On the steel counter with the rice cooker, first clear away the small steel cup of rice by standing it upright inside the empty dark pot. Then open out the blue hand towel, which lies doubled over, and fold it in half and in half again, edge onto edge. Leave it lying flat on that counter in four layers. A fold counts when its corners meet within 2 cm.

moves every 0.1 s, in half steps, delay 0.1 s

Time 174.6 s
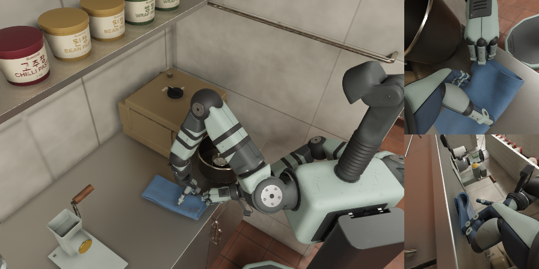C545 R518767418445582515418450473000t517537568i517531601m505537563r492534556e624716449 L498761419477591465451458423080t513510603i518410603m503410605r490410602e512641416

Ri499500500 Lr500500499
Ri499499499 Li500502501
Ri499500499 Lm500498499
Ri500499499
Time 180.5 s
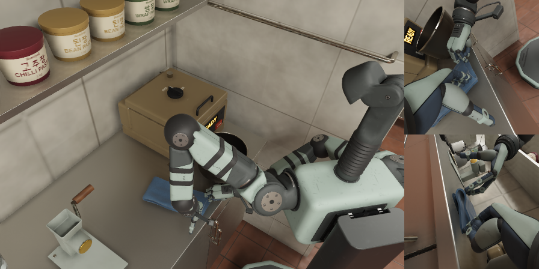C545 R521768422446582518416451476000t518537568i516532601m505537563r492534556e627716451 L507757393495598480472479406080t513511603i518411604m504410605r489410603e497639387

L515512522
L510520513
Ri500499499 L504522503
L502518498
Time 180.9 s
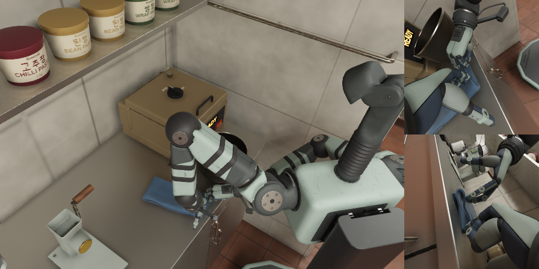C545 R521768422446582518416451476000t518537567i516532601m505537563r492534556e627716451 L511759397495598480472479406080t513511603i518411604m504410605r489410603e496641389

Ri499500500 L502512498
hold
Ri499500500
Ri499500500
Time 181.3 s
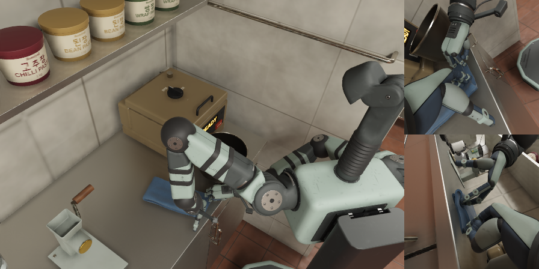C545 R521768422446582518416451476000t518537568i516533601m505537563r492534556e627716451 L510762398495598480472479406080t513511603i518411604m503410605r489410603e494644389

Ri499501500 L502500500
hold
L502500498
L501500494
L499500490
L499500488
L498500486
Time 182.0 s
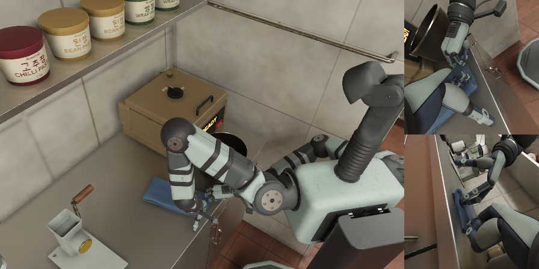C545 R521768422446583518416451476000t518537568i516534601m505537563r492534556e627716451 L510763396495598480472479406080t513511603i518411604m503410605r489410602e494645388

Ri500499500 L498498486m500501501
L498498486m500502501r500500499
Ri500498499 L498500486
L498500486m500504501
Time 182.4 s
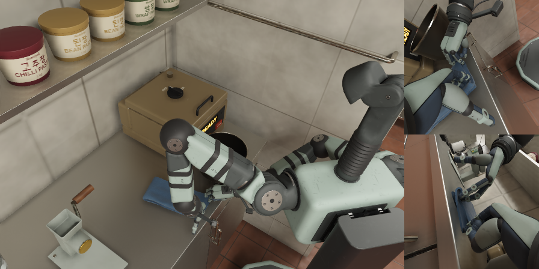C545 R521768422446583518416451476000t518537568i516534602m505537563r492534556e627716451 L510762394495598480472479406080t513511603i518411604m503408605r489410602e493645387

L499500490
L501500492r500500501
Lm500504500
Ri500498499
